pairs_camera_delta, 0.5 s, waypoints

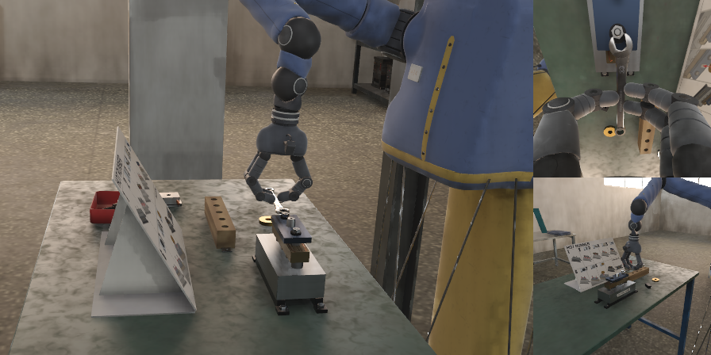R 18 51 1456, -11 96 27, -98 -7 -16, 6, tips 0 -16 159, 15 12 160, -15 12 161. Base. Camera 604, 5 -96 -29

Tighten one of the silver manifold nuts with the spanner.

position x=-4 y=+2 z=-6 rotation rx=+0.2 ry=-3.8 rz=-1.2 grip=-6 thumb thumb_x=+0 thumb_y=+4 thumb_z=-2 index index_x=+0 index_y=-3 index_z=-2 middle middle_x=+0 middle_y=-2 middle_z=-2 | base forward=+0 left=+0 turn_left=+0.0
